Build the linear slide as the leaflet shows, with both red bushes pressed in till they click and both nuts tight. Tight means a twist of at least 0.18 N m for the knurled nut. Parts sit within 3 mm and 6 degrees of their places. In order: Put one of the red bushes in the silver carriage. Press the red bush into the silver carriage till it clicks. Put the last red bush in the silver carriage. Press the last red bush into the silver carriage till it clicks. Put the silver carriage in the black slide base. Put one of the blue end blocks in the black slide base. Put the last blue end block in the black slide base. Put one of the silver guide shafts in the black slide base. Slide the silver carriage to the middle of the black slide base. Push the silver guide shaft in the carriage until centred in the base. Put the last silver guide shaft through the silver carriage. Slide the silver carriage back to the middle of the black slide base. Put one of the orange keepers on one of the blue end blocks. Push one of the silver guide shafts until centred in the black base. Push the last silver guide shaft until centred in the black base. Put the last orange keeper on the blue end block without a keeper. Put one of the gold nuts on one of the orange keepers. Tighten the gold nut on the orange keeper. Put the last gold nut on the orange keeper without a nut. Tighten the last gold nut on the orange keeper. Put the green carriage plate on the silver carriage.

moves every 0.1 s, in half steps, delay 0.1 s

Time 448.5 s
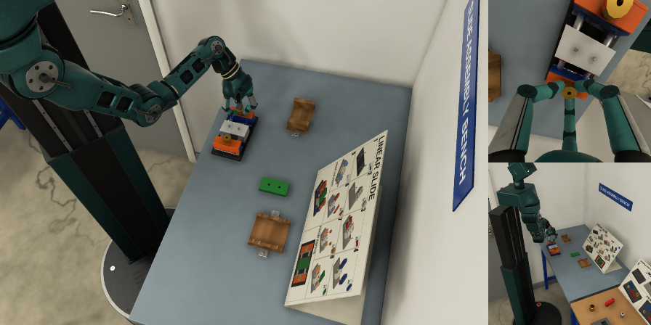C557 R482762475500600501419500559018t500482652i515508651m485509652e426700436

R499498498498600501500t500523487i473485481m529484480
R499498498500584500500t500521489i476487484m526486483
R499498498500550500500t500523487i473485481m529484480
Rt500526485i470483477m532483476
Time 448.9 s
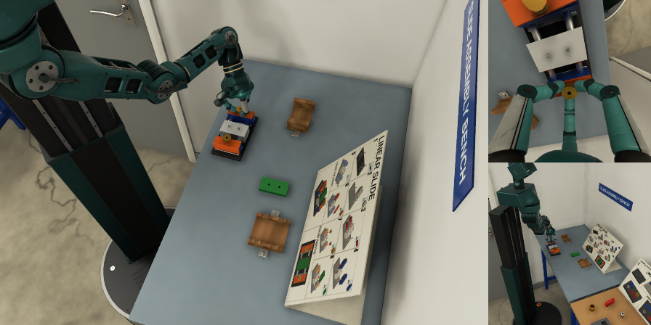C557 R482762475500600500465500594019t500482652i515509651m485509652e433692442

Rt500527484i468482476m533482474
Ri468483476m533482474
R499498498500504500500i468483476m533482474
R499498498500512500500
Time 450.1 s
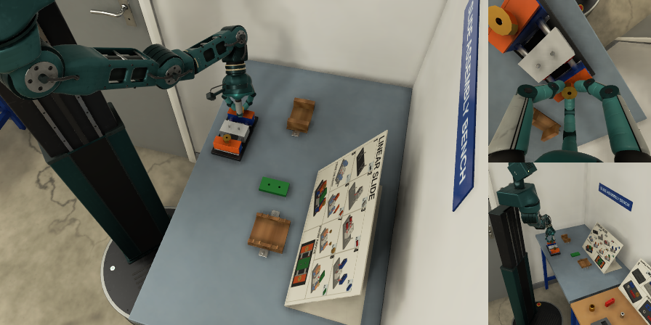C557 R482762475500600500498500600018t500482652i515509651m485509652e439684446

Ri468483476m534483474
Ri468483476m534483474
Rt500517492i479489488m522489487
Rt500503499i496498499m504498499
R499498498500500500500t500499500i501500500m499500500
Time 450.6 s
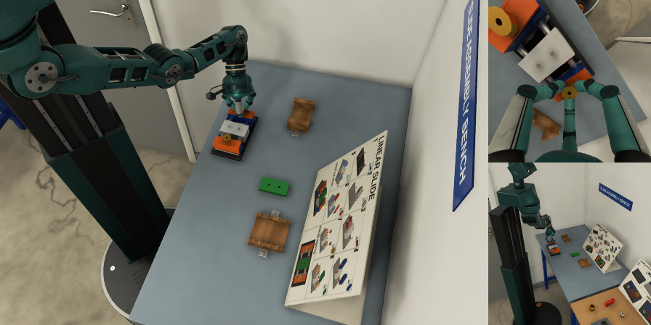C557 R482762475500600500498500600020t500482652i515509652m484509652e439684446

R499498498500496500500t500499500i501501500
R499500498500478500500t500498499i501501499m499500499
R500500500501438502500t500498499i502501499m499500499
R500500500500402500500t500492500i506504500m494504500
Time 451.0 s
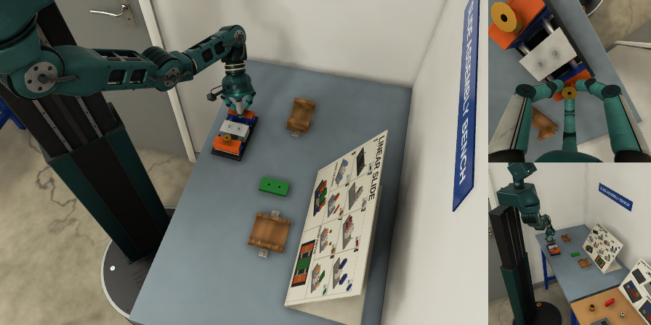C557 R482762475500600500478500598025t500479652i517510652m482510652e435688444

R497500500502386499500t500491500i509505500m491505500
R497500500502384499500t500493501i507504501
R499500498499386498500m496502500
R500500497499386498500
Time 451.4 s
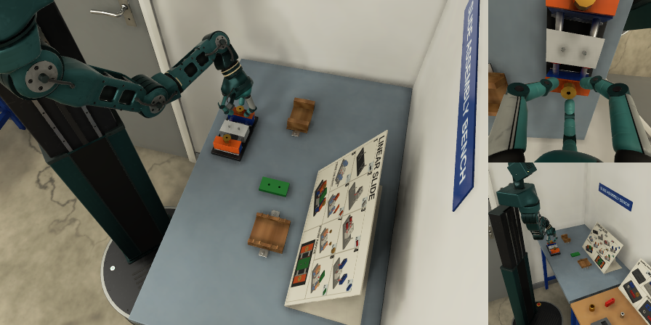C557 R482762475499600500414500551043t500470652i525515652m474515652e424702434

R500500497502386499500t500499500
R502500499503386500500
R500500500502386499500
R502500499502402499500
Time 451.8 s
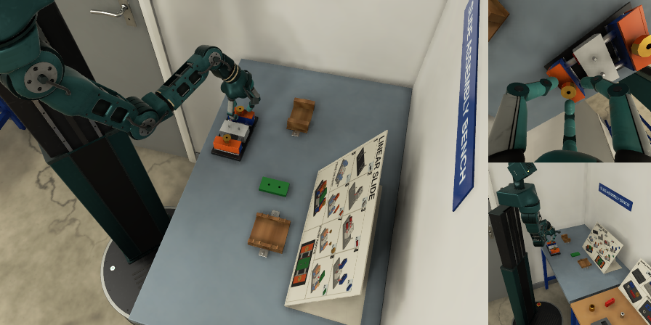C557 R482762475499600500402499482043t500470652i526515652m474515652e419707425

R502500499502444499500
hold
R498502501500498500500
hold
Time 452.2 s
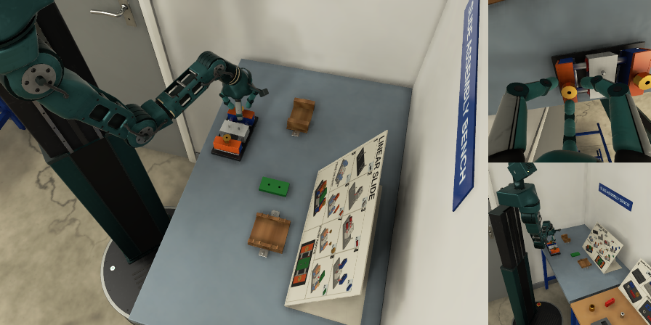C557 R482762475500600500414501449043t500470652i526515653m474515652e418709421

R499500498t500504500i496498500m503498500
Rt500505500m504498500
Rt500505500i496497500
Rt500505500i495497500m504498500
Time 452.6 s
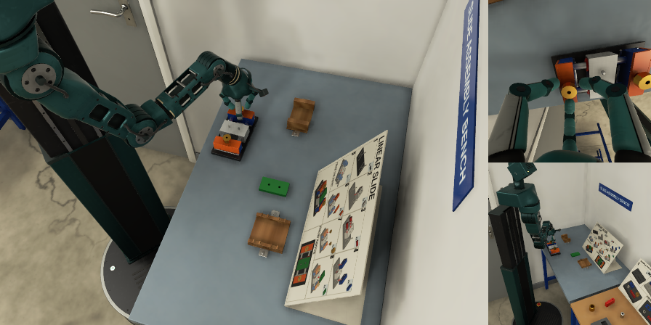C557 R482762474500600500414500449036t500474652i522513653m477513652e418709421

Rt500505500m504498500
Rt500505500i495497500m504498500
Rt500505500i495497500m504498500
Rt500505500i495497500m504498500
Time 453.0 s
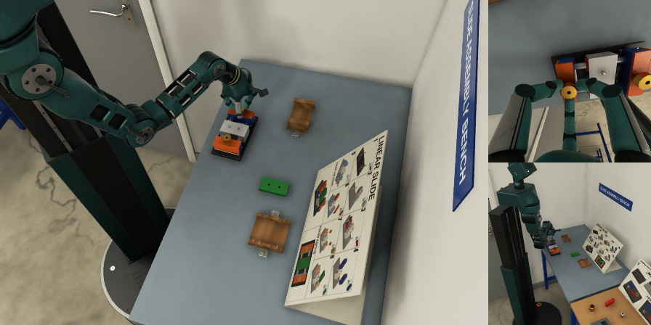C557 R482762474500600500414500449026t500479653i518510653m481511652e418709421

Rt500499500i499500500m504498500
Rm504498500
R498500501500502500500t500510496i488493494m509495495
R498500501500508500500t500521490i475486485m521488486
R500500500500524500500t500523489i473484482m524486484
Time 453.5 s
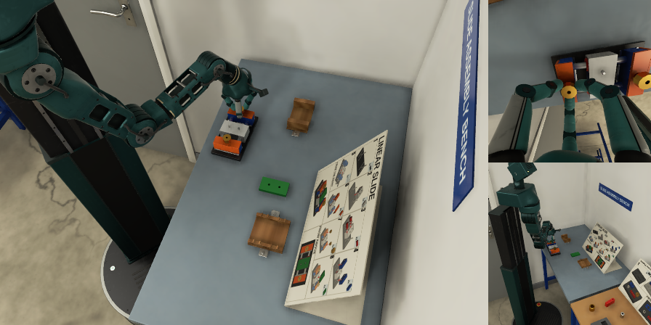C557 R482762475500600500413500450021t500480653i516509653m484509652e418709421

R499500498500558500500t500523488i472484481m525486483
R499500498500586500500t500525486i469482478m527484481
R498500501500598500500t500528483i468482475m530483477
R500500503500600500500t500530483i468482475m532482476
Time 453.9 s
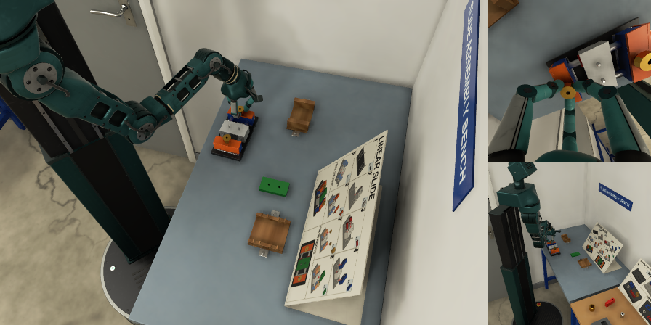C557 R482762474500600500400500491019t500481652i513508652m485509651e419707426

R501500502500602500500
R500498500500592500500t500529483
R500500500500492500500
hold
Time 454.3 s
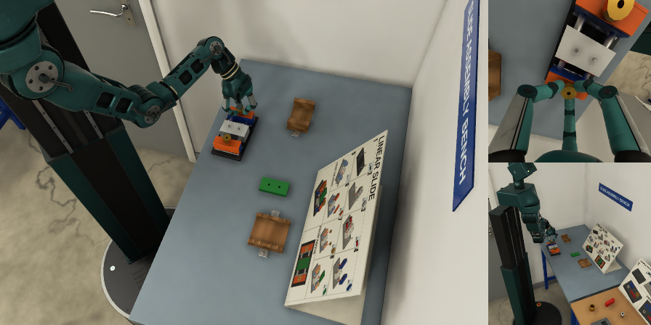C557 R482762474500600500414500550018t500482652i512507652m483510652e423704431

Ri470483476m533481475
hold
hold
R500500503500508500500
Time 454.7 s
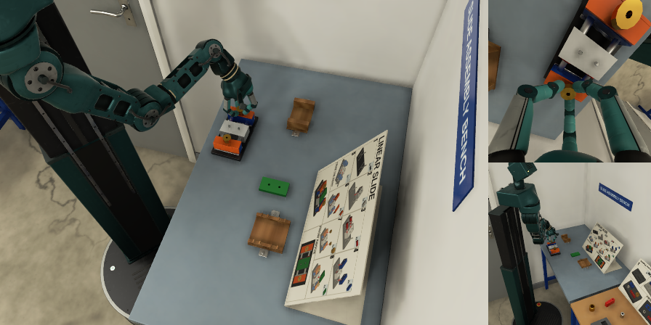C557 R482762474500600500405500532018t500482652i513507652m483510652e422704430

R500500503500518500500
R501500504500522500500i469484476m533480475
R501500504500522500500i470484477m533480475
R501500504500524500500t499528483i470485477m533480475
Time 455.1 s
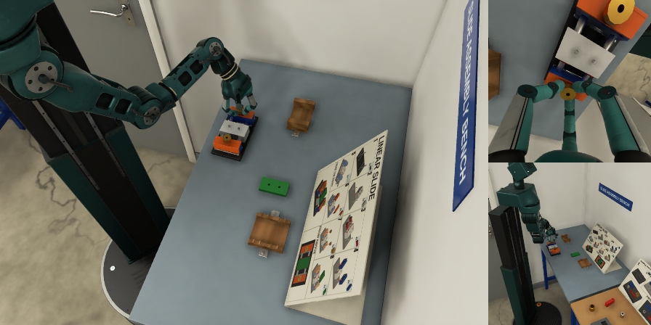C557 R482762474500600500410500544018t500482652i512507651m483510652e423703432

R503500503500524500500t499528483i470485477m533480475
Rt499528483i470485477m533480475
R503500503500506500500t499528483i470485477m533480475
Rt499528483i470485477m533479475
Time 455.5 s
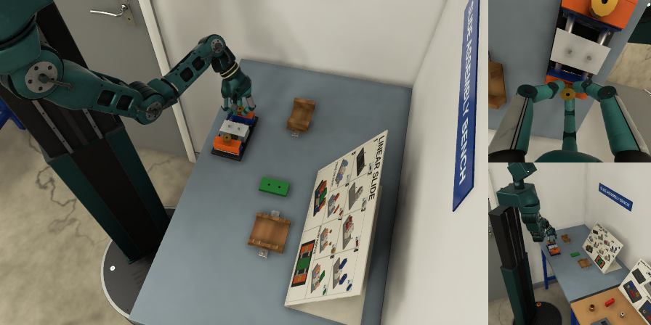C557 R481762474500600500416500554018t500482652i512507651m483510652e424702433

Rt499528483i470486477m533479475
R504500505t499522488i476489484m526483483
R505500506t500508497i491496496m510494496
R507498508t500499500i501500500m500500501
R505498509t500499500m499500500
R505496509t500498499i500500499m499501499
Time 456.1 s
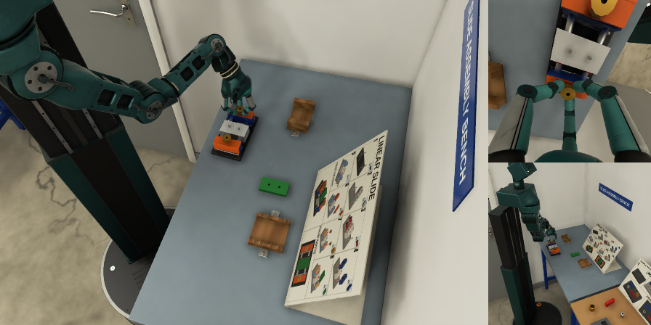C557 R482762474500600500416500554022t500480653i515508653m482511653e424701434

R502492506t500498499i500500499m498501499
R501486504t500495500i504502499m495503500
R500482500t500489500i510506498m491505500
R500480500t500489500i514508498m491505500
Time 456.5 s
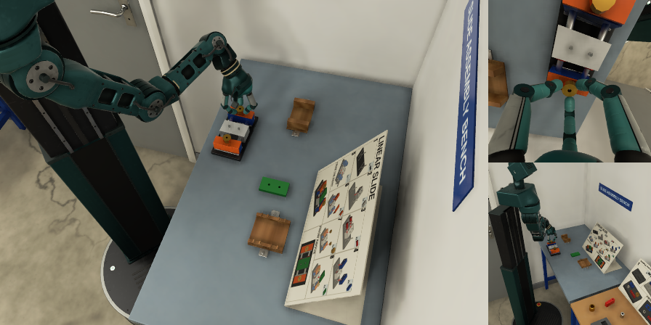C557 R482760475500600500416500555030t500476652i519511653m479512652e425701434

R499482498t500493500i511506500
R500482500i505503501
R500484500i500500501
R500484500
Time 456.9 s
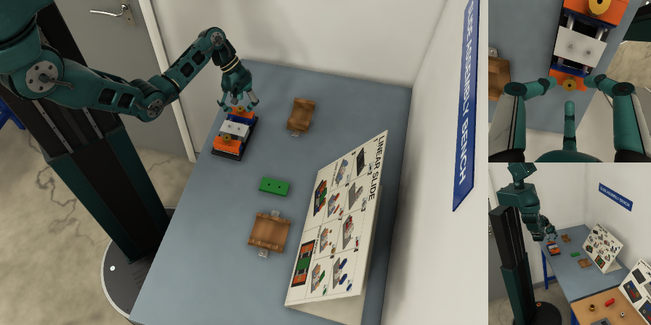C557 R482756475500600500416500555051t500467652i530517652m471517652e425701434

hold
hold
hold
hold
hold
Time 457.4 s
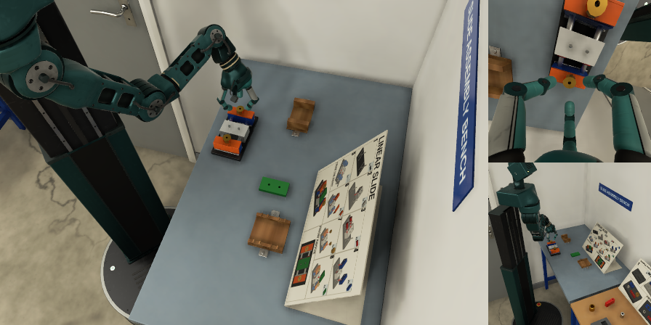C557 R482755475500600500416500555050t500467652i529517652m471517652e425701434

hold
R500498500
R501498502
hold
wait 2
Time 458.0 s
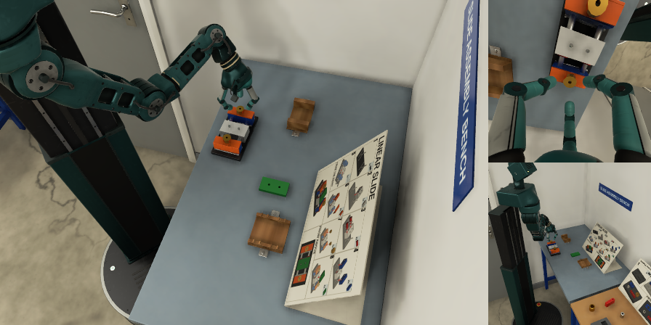C557 R482754475500600500416500555050t500467652i529517652m471517652e425701435

R509494479500498500500t500494500i505503500m495503500
R517486456500496500500t500488500i510506500m490506500
R525484431500492500500t500483500i514508500m486508500
R530484416500490500500
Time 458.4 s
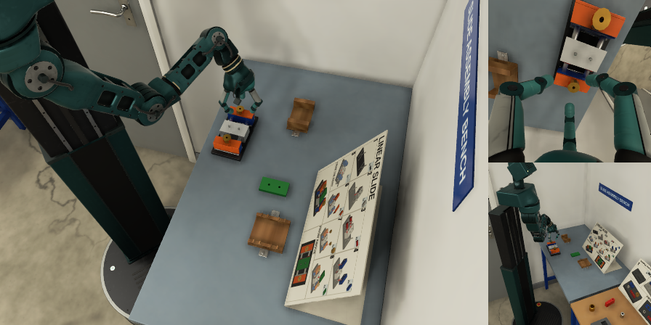C557 R486752468500600500415500552070t500456652i537521652m463522652e425703430

R534490405500490500500i507504500m493504500
R535494400500490500500
R535500400498490501500
R537506402498490501500
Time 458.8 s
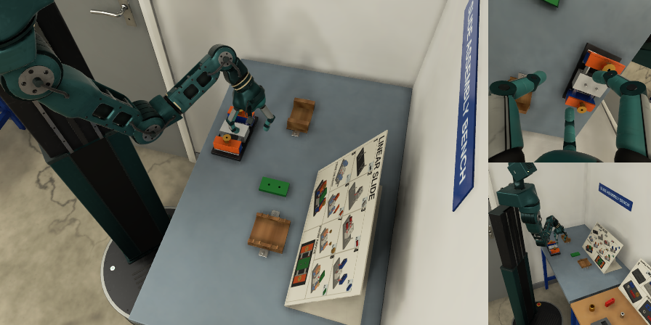C557 R492751450500600500411500546084t500449652i544525652m456525652e424707421

R538514403500490500500
R535520403500490500500
R535528406499490498500
R532536409499490498500
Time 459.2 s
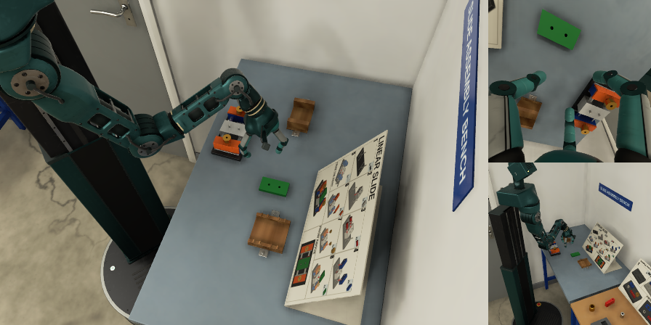C557 R501755428499600500408499539085t500449652i544525652m456525652e425709410

R528542420499490498500
R525544431500490500500
R519542449500492500500
R514534464500496497500
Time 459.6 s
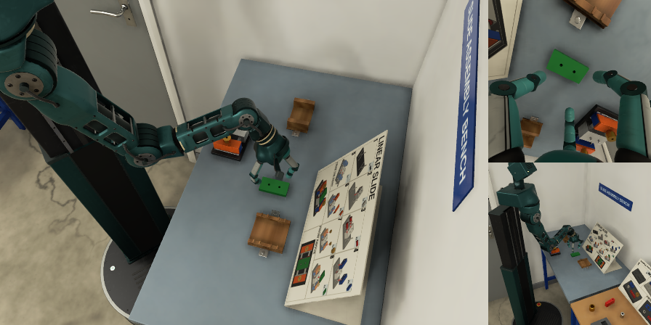C557 R506764413499600500405499532085t500449652i544525652m456525652e426710404

R508520482
hold
hold
hold
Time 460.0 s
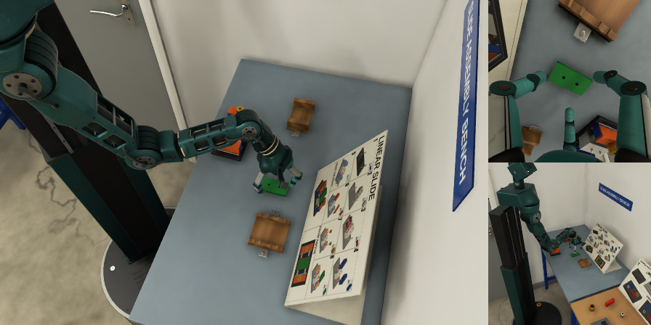C557 R507766411500600500405500532085t500449652i544525652m456525652e426710404

hold
Rt500489500i496498500m504498500
hold
hold
hold
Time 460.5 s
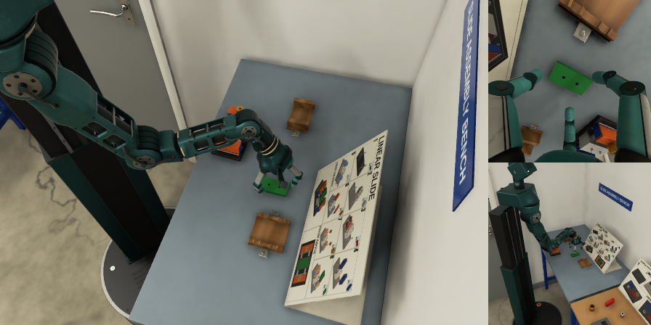C557 R507766411500600500405500532087t500440652i541524652m459524652e425710404

hold
hold
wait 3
R499520498
R499540498
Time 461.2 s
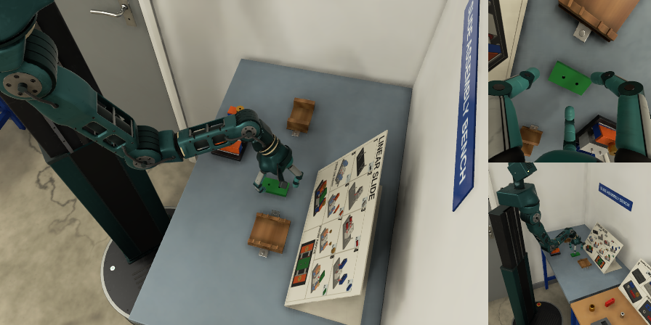C557 R507768411500600500405500532087t500438652i540523652m460523652e425710404

R499548498500498500500
R500540500500498500500
R500524500
hold
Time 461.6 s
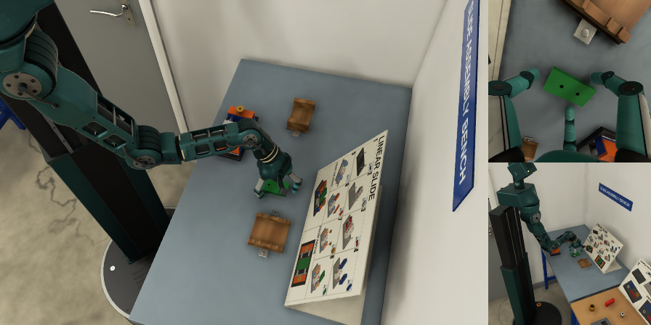C557 R507776411499600500405499531087t500438652i540523652m460523652e426709404

hold
hold
Rt500513500i488493500m512493500
hold
Rt500511500i488493500m512493500
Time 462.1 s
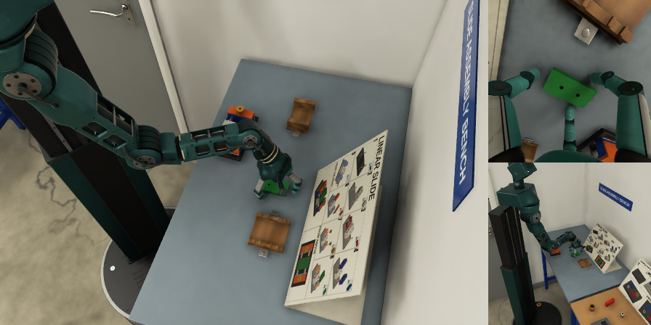C557 R507776411500600500405500531082t500441652i538522653m461522652e426710404

Ri493496500m508496500
Rm507496500
Ri493496499m510494499
Rt500501500i490494498m513493497
Rt500502500i487493497m514492496
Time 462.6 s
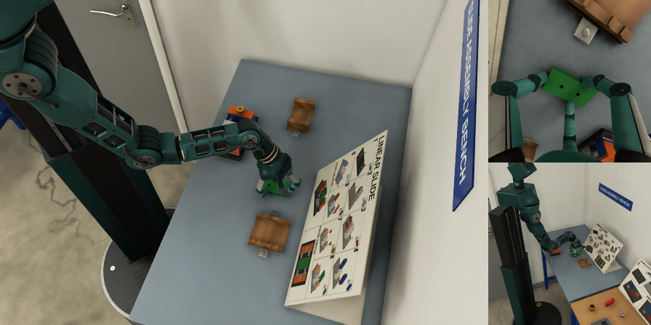C557 R507776411500600500405500531058t500452653i528516654m472516654e426710404

Rt500503500i486492496m516491494
Ri484491495
Rt500504500i483490494
hold
R500498500
R498478501
R497452505
R488430523
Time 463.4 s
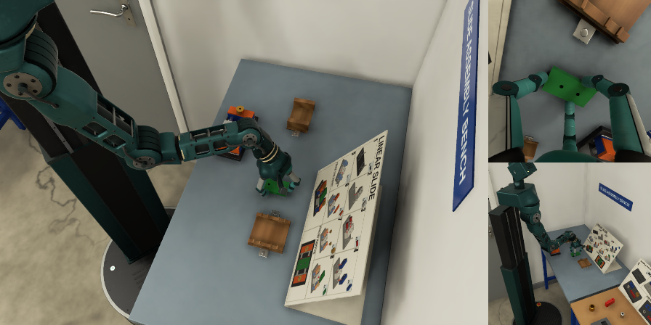C557 R507771411500600500405500531058t500452653i528516654m472516654e425710404

R476422542
R463428564500502503500
R455442576
R450458586
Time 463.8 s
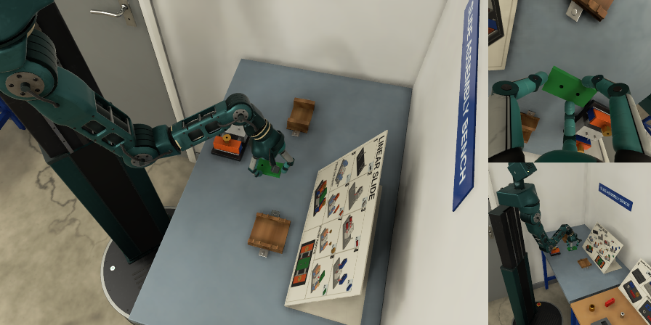C557 R500757423499600500405500532058t500452653i528516654m472516654e422711407

R448470590
R447478591
R445484593501502502500
R445492593
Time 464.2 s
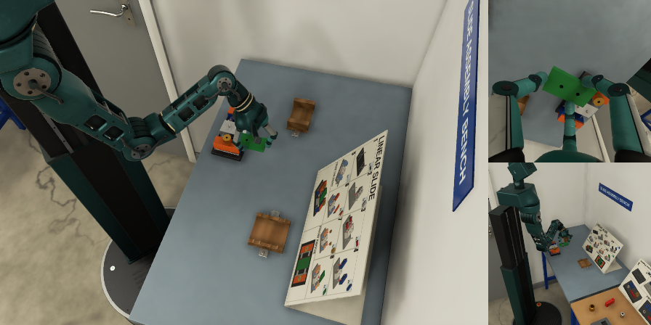C557 R489752441499600500405499533058t500452653i528516654m472516654e418711413

R448502593500502503500
R451514584
R460524569
R476536539
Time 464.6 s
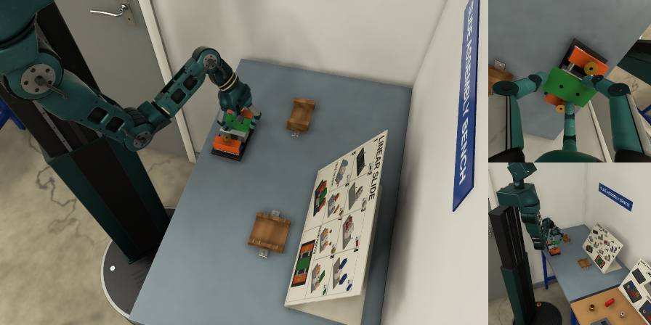C557 R478754458498600499406499533058t500452653i528516654m472516654e416710420

R492540515
R500526500
R500510497
hold
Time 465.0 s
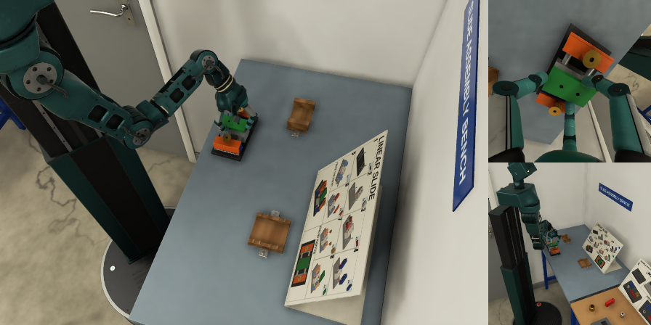C557 R477760460498600500406498533058t500452653i528516654m472516654e416710420

hold
hold
R499502498500502500500
R500506497499502498500
R500510497499502498500
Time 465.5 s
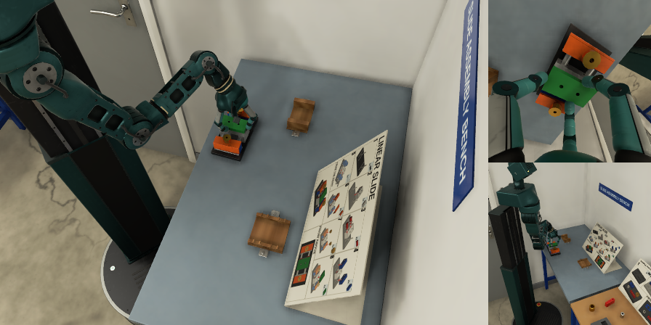C557 R477761460498600500406499534058t500452653i528516654m472516654e416710420

R499508498
R499506498
R499504498
hold
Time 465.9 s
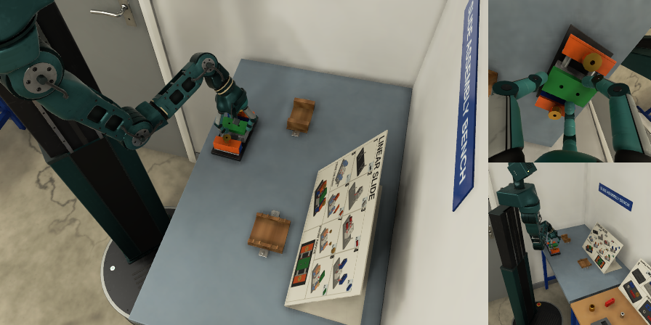C557 R477762460499600499406499535058t500452653i527516654m472516654e415710420

R502504499
R501504502
R501504502
R500502500
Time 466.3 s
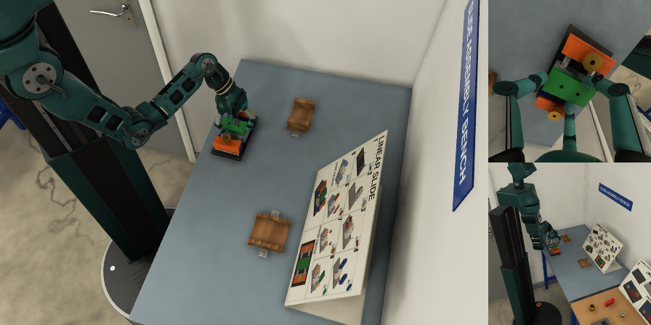C557 R477763460499600499406499535058t500452653i528516654m472516654e415710420

R499500498
R499502498
R500504500
hold
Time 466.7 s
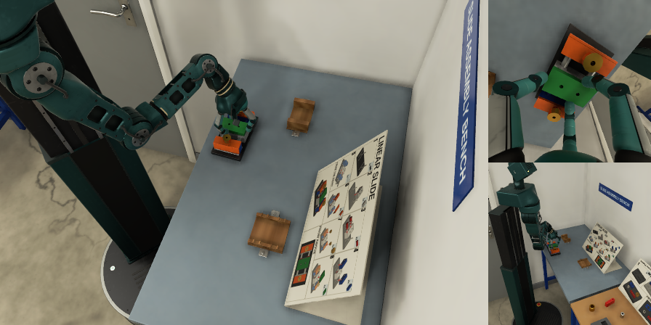C557 R477763460499600499406499535058t500452653i527516654m472516654e415710420

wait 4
R500502500
R501504502
hold
hold
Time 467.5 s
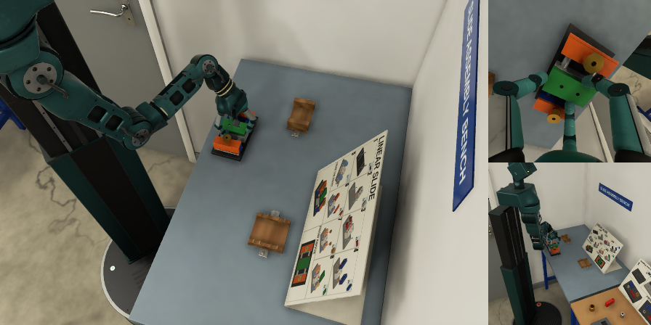C557 R477764460499600499406499535058t500452653i528516654m473516654e415710420

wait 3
Rt500490500i509505500m491505500
Rt500485499i511507500m489507500
Rt500483499
Rt500498500
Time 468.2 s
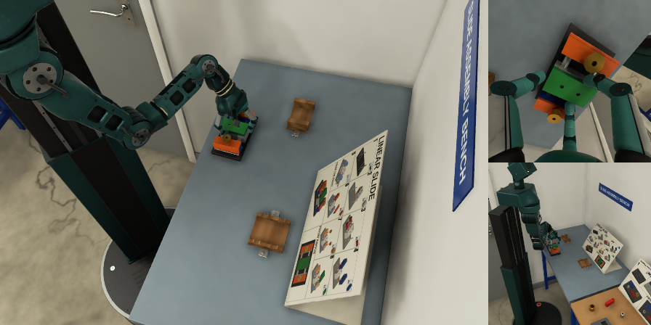C557 R478764460499600499406499535076t500441653i535520654m466520654e415710420

Rt500506500i499499499m501499499
Rt500509500i496498499m504498499
hold
hold
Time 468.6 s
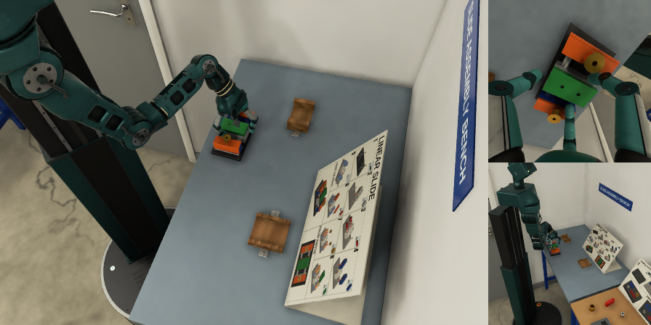C557 R477764460499600499406499535075t500444652i535520653m465520653e415710420

hold
hold
R500474500t500502501i511506500m489506500
R499446498t500497501i516509500m484509500
R491418492t500494500i516509499m483510499
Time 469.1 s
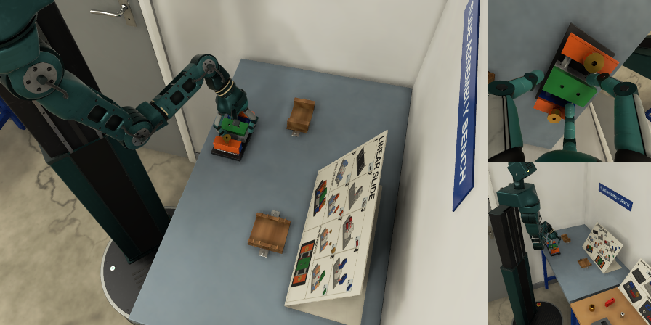C557 R478761460499600499406499535079t500446653i539522653m462522653e416710420

R477406483i510506499m490506499
R465406475
R458418470
R462436472
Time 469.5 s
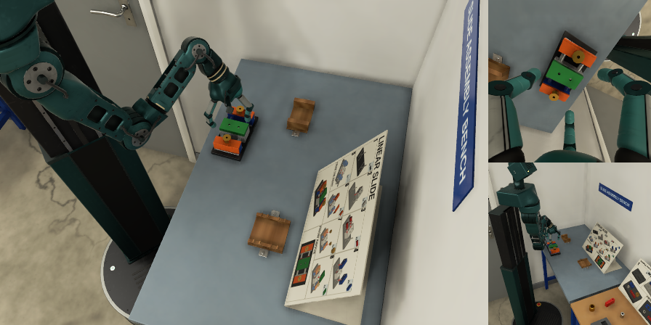C557 R472742456499600500406499535103t500440652i551530652m449530652e414711419

R470456478
R484476488
R495492497
hold
